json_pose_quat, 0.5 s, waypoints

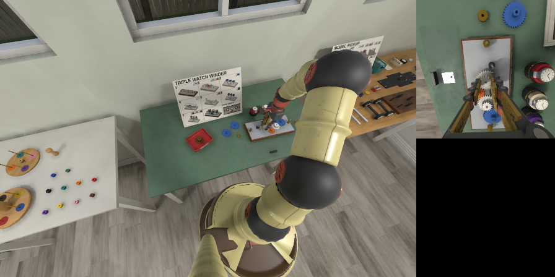R 536 -230 64, 0 0 -100, 99 14 0, 24. Base. Camera 42 182 887, 47 -4 -88, -9 -100 0
{"arm": {"position": [0.536, -0.230, 0.064], "rotation": [0.000, -0.654, -0.756, 0.002], "gripper": 0.024}, "base": [0.000, 0.000, 0.000]}

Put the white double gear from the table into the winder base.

{"arm": {"position": [0.536, -0.231, 0.058], "gripper": 0.019}}
